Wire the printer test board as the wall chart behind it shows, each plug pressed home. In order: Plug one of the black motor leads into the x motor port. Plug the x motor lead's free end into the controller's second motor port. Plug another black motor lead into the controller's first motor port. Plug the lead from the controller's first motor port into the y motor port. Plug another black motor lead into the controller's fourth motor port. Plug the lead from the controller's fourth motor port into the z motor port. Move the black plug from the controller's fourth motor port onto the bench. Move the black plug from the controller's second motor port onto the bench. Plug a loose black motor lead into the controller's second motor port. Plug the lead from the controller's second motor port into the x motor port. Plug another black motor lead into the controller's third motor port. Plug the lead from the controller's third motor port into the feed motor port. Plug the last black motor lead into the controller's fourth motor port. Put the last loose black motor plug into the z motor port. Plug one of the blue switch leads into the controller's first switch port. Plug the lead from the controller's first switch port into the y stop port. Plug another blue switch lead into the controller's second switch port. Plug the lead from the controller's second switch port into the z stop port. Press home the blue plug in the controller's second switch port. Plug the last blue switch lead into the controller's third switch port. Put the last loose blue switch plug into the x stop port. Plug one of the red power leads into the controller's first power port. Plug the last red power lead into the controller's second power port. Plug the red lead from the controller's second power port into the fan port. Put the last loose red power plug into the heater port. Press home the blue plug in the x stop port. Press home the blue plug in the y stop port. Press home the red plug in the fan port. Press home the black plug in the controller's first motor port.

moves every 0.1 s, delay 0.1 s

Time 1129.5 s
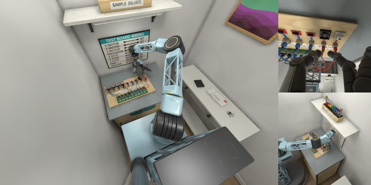C557 R505698443525584452588500547018t500478676i530625657m500519678r470624657e562591403

R498474495509497505500t500509497i500497503m500487495r500496504
R497469492511496507500t500502499i500499500m500497499r500501500
R497471491512494507500t500500501i500500499m500503501
R496475489510493507500i500502498e519465480
R495480489507490507500
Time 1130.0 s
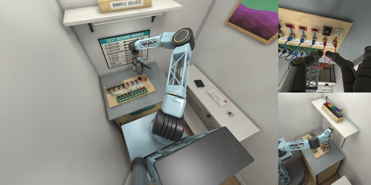C557 R504687441520592468585500553008t500482675i530623658m500513677r470624658e571576395

R494482488505487506500
R495484487504486505500r500502498
R494485486504486505500
R493485485504486506500
R492486484504486506500
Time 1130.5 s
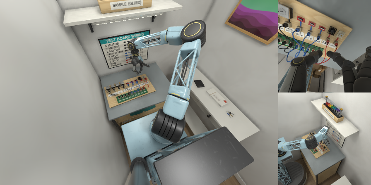C557 R500677434515597483569502572012t500481676i530625657m500516678r470623659e579563386

R492488484504486505500
R491489483503486505500
R492491483503486505500
R493492482504486505500
R492494483504486505500
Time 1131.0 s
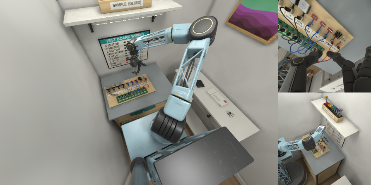C557 R497672426510599492550502586012t500481676i530625657m500516678r470623659e583559381

R491496483503486505500
R492498484502486502500
R491498483501485500500
R490498481500484498500
R490499481500484497500
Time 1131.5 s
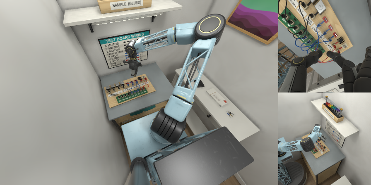C557 R492670417506600500523499597012t500481676i530625657m500516678r470623659e586556378

R490499480500485497500
R489499479500485497500
R489498479500485497500
R489498480500485497500
R489498480500485498500
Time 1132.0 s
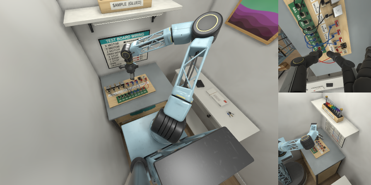C557 R487669407511599503498498600012t500481676i530625657m500516678r470623659e582554379

R489499480500484498500
R489499481500484497500
R488498481500485497500
R487498480499485497500
R488498479500485497500
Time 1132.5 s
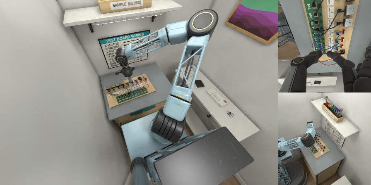C557 R481668397514599507470498595012t500481676i530625657m500516678r470623659e576553380

R488498481500485497500
R488499481500484498500
R487500483501484498500
R488501483502485497500
R486502482504486496500
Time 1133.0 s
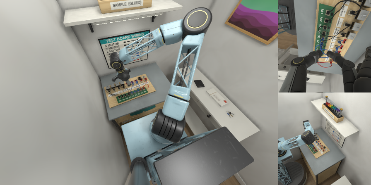C557 R474668387517598513442499582012t500481676i530625657m500516678r470623659e566551382

R486504482505486496500e476497504
R487506483505486497500
R488507484505486497500
R488509482505485497500
R488511481506485497500
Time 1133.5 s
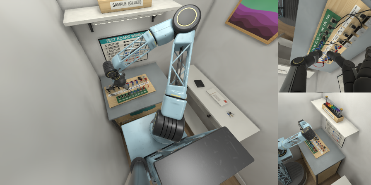C557 R468670379518595524425497566012t500481676i530625657m500516678r470623659e556550384

R488512482506486497500
R488512483505486497500
R488513484505486496500
R489515484505485496500e467507505
R489516485505485497500
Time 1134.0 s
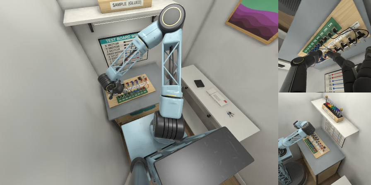C557 R462676370516591538410497544012t500481676i530625657m500516678r470623659e539550385

R490516486505486497500
R490516488506486497500
R490519490506486497500e465513505
R490523494506486498500
R490527498507486499500
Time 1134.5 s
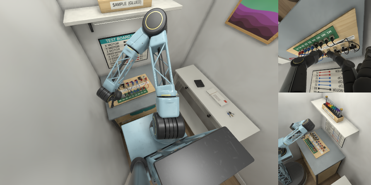C557 R456685364509586550402499519012t500481676i530625657m500516678r470623659e521555387

R489529501507487499500e468525507
R489529503506489500500
R492523505504493500500
R495516504503495500500
R498508501
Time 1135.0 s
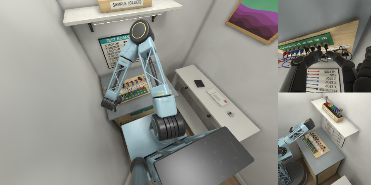C557 R451698365500580560400500500012t500481676i530625657m500516678r470623659e506566390

hold
hold
hold
hold
R499502505e504503503
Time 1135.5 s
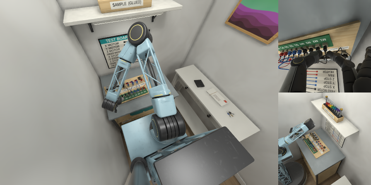C557 R450700365498579561400500497012t500481676i530625657m500516678r470623659e504568391

R499503510
R499505512
R499505511
R498506510
R499505510
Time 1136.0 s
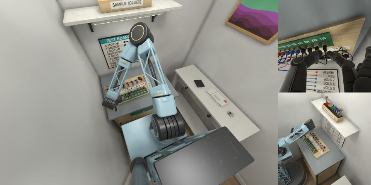C557 R450702370499579561400500497012t500481676i530625657m500516678r470623659e506569392

R500504507
R500502504e503504504
R500501502
hold
hold
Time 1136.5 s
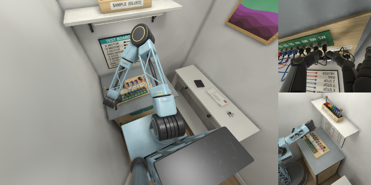C557 R449705373499579561400500497012t500481676i530625657m500516678r470623659e507571393

hold
R499501501t500501499r500502498
R499501502t500505498i500498502m500494498r500501499
R500502502t500502500i500500501m500500501r500502498
Rt500501500m500498500
R501502501t500509497i500497502m500487495r500500499
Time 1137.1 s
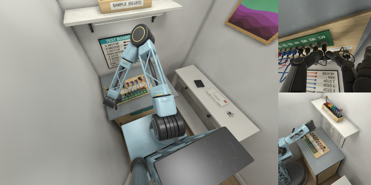C557 R449705374498579561400500497007t500484675i530624657m500514677r470622660e507571394

Rt500500501i500500499m500499500r500503497
R501502500t500504499i500501499m500494498r500503497
R501503500t500498501i500503497m500503502
R501504500t500498501m500503502r500505496
R501504500t500497501i500505496m500504502
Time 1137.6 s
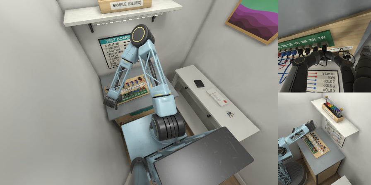C557 R449706374498579561400500497002t500486675i530620662m500511677r470620661e507572394

R500504499i500503497
R500504499t500498501i500504497m500503502r500504497
Ri500505496
Ri500505496
Ri500504496r500501499
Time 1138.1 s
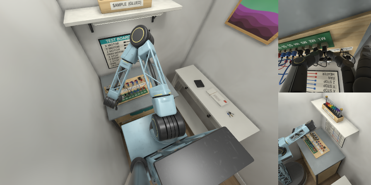C557 R449706374498579561400500497009t500483676i530620661m500516679r470624658e507573394

Rm500499500
R500502501t500505498m500492497r500499501
Rt500513495i500500499m500479491r500494505
Rt500521490i500497502m500468483r500493506
Rt500523489i500494504m500465481r500492506
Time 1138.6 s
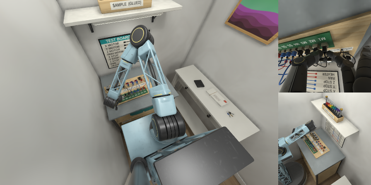C557 R449707374498579561400500497009t500483676i530619662m500515679r470623658e506573394

Ri500495504r500492506
Rt500518492i500498502m500474487r500492506
R501504500t500516493r500492505
R501505500t500517492m500474487r500492505
R501506501m500473486r500492505
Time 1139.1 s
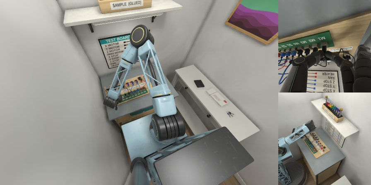C557 R449706374498579561400500497001t500486675i530610669m500511676r470611668e507572394

R500506501i500499501r500492505
Rt500513494m500479490r500493504
Rt500510496i500501499m500484493r500498501
Rt500506498i500503497m500490497r500503498
Rt500503499i500507495m500495499r500508495
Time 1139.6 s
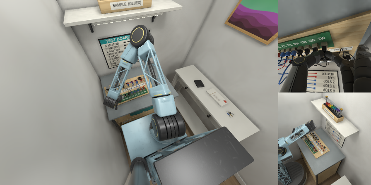C557 R449706374498579561400500497001t500486675i530609670m500511676r470600674e506572394

Ri500509493r500510494
Rt500503499i500509493r500509494
Ri500507495r500507495
hold
R501506501500498500500i500505496r500503498
